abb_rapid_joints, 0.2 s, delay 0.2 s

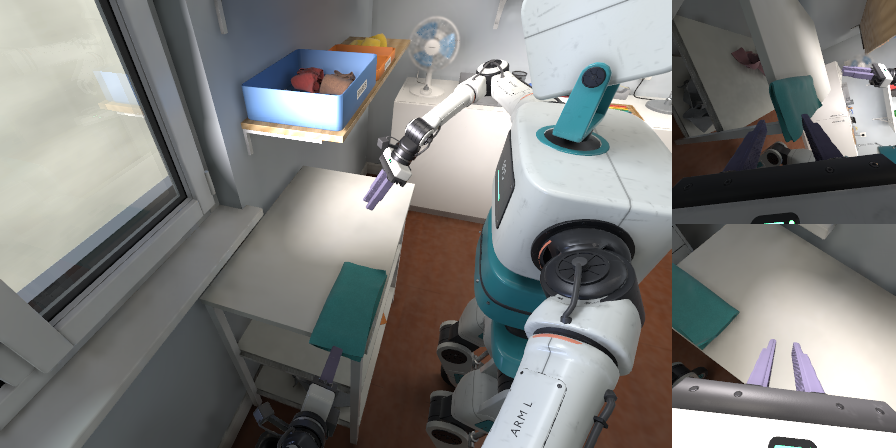R joints 98 71 -115 130 -119 50 40, 447 -230 905, 44 23 -87, 48 -88 0, 28. L joints 57 69 -100 80 -14 58 -48, 398 258 810, 9 -89 -45, -17 -46 87, 62. Torso joints 378. Base. Camera 254 578 1545, 27 -70 -66, -94 -34 -2
T_ROB_R: MoveAbsJ [98.0,70.9,-115.1,129.5,-119.1,50.2,40.2], vmax, fine, tool0;
T_ROB_R: g_MoveTo 28.4;
T_ROB_L: MoveAbsJ [57.1,69.2,-100.4,80.3,-14.1,57.8,-47.7], vmax, fine, tool0;
T_ROB_L: g_MoveTo 62.2;
Set_torso [377.8];
Set_base [0.0,0.0,0.0];

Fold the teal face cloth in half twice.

T_ROB_R: MoveAbsJ [99.3,70.9,-116.0,129.7,-118.6,50.3,40.2], vmax, fine, tool0;
T_ROB_L: MoveAbsJ [52.1,62.5,-102.8,70.5,-2.6,65.1,-49.3], vmax, fine, tool0;
Set_torso [374.9];
